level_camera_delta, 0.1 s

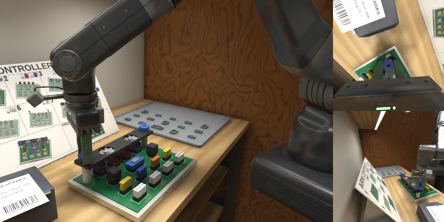R -179 283 501, 0 100 0, -53 0 85, 29. Base. Camera 375, 1 32 95, 100 -4 0

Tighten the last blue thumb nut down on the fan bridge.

R500500500500553500471 B500500500
